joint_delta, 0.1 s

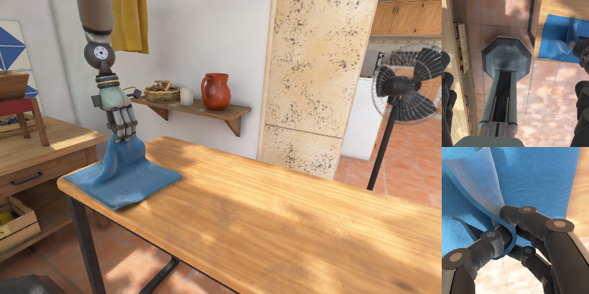R joints 103 50 -129 115 -71 -11 -117, 437 -346 899, 0 -22 -98, 0 -98 22, 2, tips 0 -12 145, 23 -6 143, 0 7 148, -23 -6 143. L joints 150 -8 -122 75 -69 68 -102, 483 -62 1328, 0 0 -100, 0 -100 0, 126, tips 0 76 145, 23 -74 147, 0 -74 147, -23 -74 147. Torso joints 798. Camera 18 -933 1154, 79 47 -39, 52 -86 2

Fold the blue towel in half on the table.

R456454508481521483533498t500523488i500495497m500482492r500496497 L501498502500499501501500
